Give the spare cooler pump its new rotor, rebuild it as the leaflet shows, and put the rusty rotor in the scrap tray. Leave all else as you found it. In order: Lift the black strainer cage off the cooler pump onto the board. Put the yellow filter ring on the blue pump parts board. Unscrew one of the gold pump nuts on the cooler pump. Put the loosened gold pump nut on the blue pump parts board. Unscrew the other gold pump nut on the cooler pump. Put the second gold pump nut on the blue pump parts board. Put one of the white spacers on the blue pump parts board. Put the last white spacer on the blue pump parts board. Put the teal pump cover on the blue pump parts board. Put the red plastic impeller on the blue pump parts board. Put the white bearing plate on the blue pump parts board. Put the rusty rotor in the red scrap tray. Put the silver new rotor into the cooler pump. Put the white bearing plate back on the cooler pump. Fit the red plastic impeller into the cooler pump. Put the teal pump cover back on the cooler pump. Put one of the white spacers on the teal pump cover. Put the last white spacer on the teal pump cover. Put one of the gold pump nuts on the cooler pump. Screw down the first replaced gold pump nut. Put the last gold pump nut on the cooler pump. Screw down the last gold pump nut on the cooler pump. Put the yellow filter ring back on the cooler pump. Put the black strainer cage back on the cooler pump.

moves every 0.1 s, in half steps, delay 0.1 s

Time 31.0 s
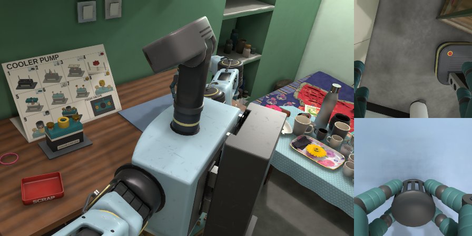C533 R525692587500600500565500424025t519480630i519521630m481524631r481477631e563625521 L401648327500600500544500590112t519566631i519434631m481434631r481566631e469594291

Ri502478492m502473489r502526489
Ri502478492m502473489r502526489
Ri502479492m502473489r502526489
Ri502479492m502473489r502526489
Ri502479492m502473489r502526489
R499498497i502479492m502473489r502526489
Ri502479492m502473489r502526489
Ri502479492m502473489r502526489
Ri502479492m502473489r502526489
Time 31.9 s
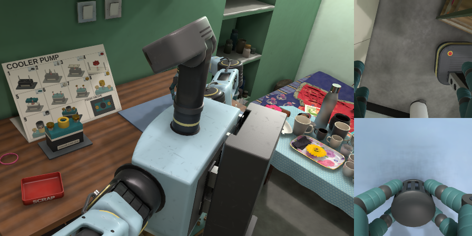C533 R525693587500600501565500424024t519480630i519521630m481524631r481477631e563625521 L401648327500600500544500590112t519566631i519434631m481434631r481566631e469594291

Ri502479492m502473489r502526489
Ri502479492m502473489r502526489
Ri502479492m502473489r502527489
R501500498i502479492m502473489r502527489
R501502498i502479492m502473489r502527489
R501504498i502479492m502473489r502527489
R501506498i502479492m502473489r502527489
R501508498i502479492m502473489r502527489
R503508499i502479492m502473489r502527489
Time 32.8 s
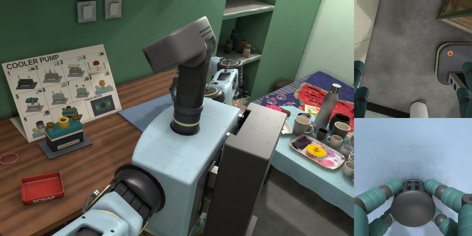C533 R525694587500600501565500424024t519480630i519521630m481524631r481477631e563625521 L401648327500600500544500590112t519566631i519434631m481434631r481566631e469594291

R503508499i502479492m502473489r502527489
R503506499i502479491m502473488r502527488
R501506498i502479491m502473488r502527488
R500506500i502479491m502473488r502527488
R500506500i502479492m502473489r502527489
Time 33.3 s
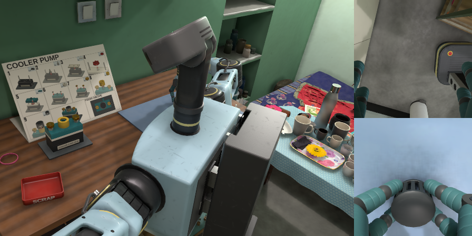C533 R525696587500600500565500424024t519480630i519521630m481524631r481477631e563625521 L401648327500600500544500590112t519566631i519434631m481434631r481566631e469594291

R503508499i502479492m502473489r502527488
R503508499i502479492m502473489r502527488
R501506498i502479492m502473489r502527488
R501498498i502479492m502473489r502527489
Ri502479492m502473489r502527489
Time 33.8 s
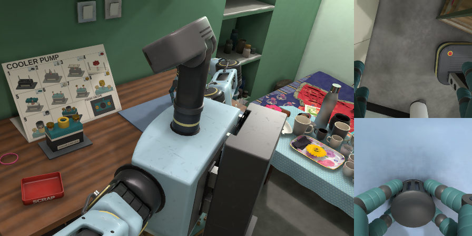C533 R525697587500600501565501424024t519480630i519521630m481524631r481477631e562626521 L401648327500600500544500590112t519566631i519434631m481434631r481566631e469594291

Ri502479492m502473489r502527489
Ri502479492m502473489r502527489
Ri502479492m502473489r502527489
Ri503479492m502473489r502527489
Rt499508498i502487496m502483494r502517494
Rt500501499i500498499m500497499r500503499
Rt500498500i500502500m500502500r500498500
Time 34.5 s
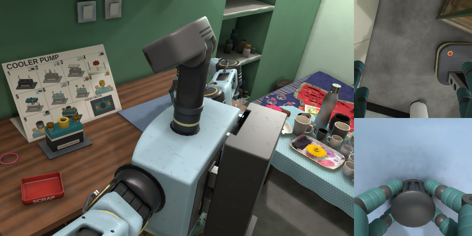C533 R525697587500600501565500424024t519480630i519521630m481524631r481477631e562626521 L401648327500600500544500590112t519566631i519434631m481434631r481566631e469594291

Rt500497500i500503500m500504500r500496500
Rt500491500i500507500m500508500r500492500
Rt500484500i500514500m500514500r500486500
Ri500513500
Rt500493500i500508500m500505500r500494500
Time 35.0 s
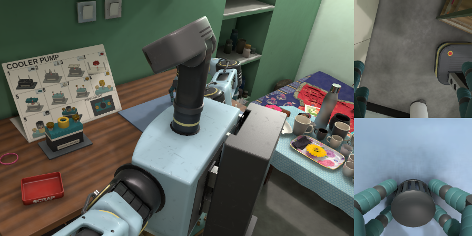C533 R525697587500600501565500424042t519471631i519528631m481532631r481469631e562626521 L401648327500600500544500590112t519566631i519434631m481434631r481566631e469594291

Rr500499500
Rm500498500
R501492498r500501500
R501478498
R501456498
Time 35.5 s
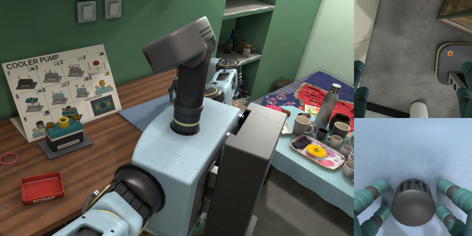C533 R525697587500600501565500424056t519464631i519536631m481537631r481463631e562625521 L401648327500600500544500590112t519566631i519434631m481434631r481566631e469594291

R499432497
R491418490
R470414472
R449426452
R430448435
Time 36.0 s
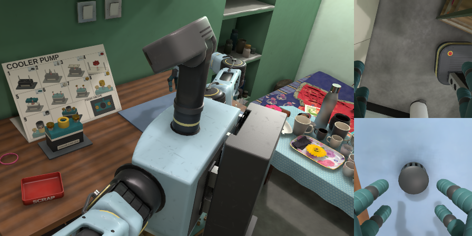C533 R522681584500600501565501424056t519464631i519536631m481536631r481463631e565623520 L401648327500600500544500590112t519566631i519434631m481434631r481566631e469594291

R418466426
R414476421497500501500
R412478420
R410480417
R408482419
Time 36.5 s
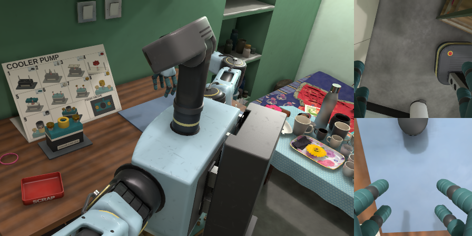C533 R503673568500600501565501424056t519464631i519536631m481536631r481463631e564623521 L401648327500600500544500590112t519566631i519434631m481434631r481566631e469594291

R410482419
R410482419
R410482419
R410480419
R410478419e434500513
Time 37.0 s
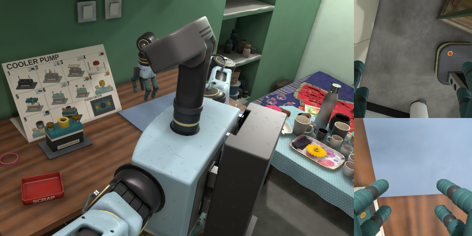C533 R482670551500600501565501424056t519464631i519536631m481536631r481463631e555624524 L401648327500600500544500590112t519566631i519434631m481434631r481566631e469594291

R412478420
R412480420
R412480420
R414480421
R414480421
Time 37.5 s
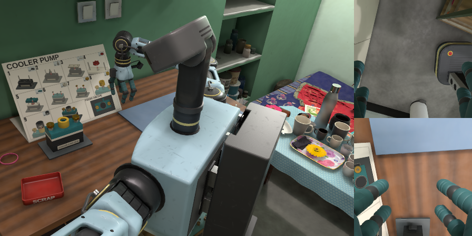C533 R462665533500600501565500424056t519464631i519536631m481536631r481463631e538625525 L401648327500600500544500590112t519566631i519434631m481434631r481566631e469593291

R414480421
R413480423e407490480
R413480423e407486474
R415480423
R415480421
